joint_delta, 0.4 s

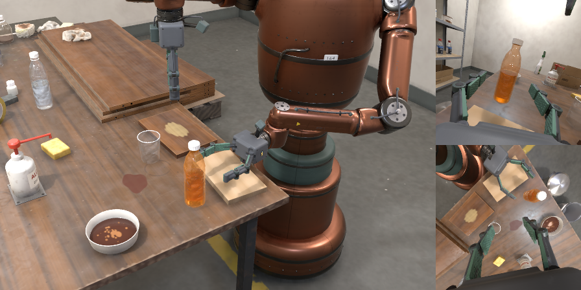R joints 81 75 -52 102 101 -105 118, 594 -354 306, 0 0 -100, 94 35 0, 76. L joints 48 12 -63 91 140 41 81, 648 -235 97, 82 -57 0, -57 -82 0, 111. Torso joints 365. Camera 1652 -14 857, -81 -17 -56, -21 98 2

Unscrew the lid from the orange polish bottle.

R526407461412456513704486 L523467506428485474527487
